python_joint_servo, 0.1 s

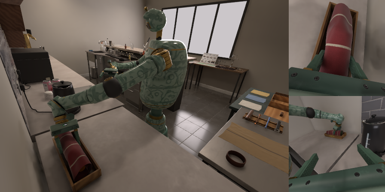R joints 36 52 -47 108 -66 50 -86, 425 -94 223, 11 97 -21, 99 -11 0, 110. L joints 70 41 -89 50 101 -116 5, 471 509 54, -35 46 -81, 74 67 6, 65. Torso joints 425. Base. Camera 158 991 557, -4 -91 -41, -100 2 6
right.servo_j([0.627, 0.908, -0.823, 1.891, -1.157, 0.875, -1.502])
right.gripper.move(0.110)
left.servo_j([1.226, 0.722, -1.551, 0.874, 1.756, -2.031, 0.089])
left.gripper.move(0.065)
torso.move(0.425)
base.move(0.000, 0.000, 0.000)

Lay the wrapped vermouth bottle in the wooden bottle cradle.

right.servo_j([0.626, 0.908, -0.823, 1.890, -1.157, 0.876, -1.505])
left.servo_j([1.224, 0.725, -1.549, 0.883, 1.764, -2.037, 0.092])
left.gripper.move(0.055)
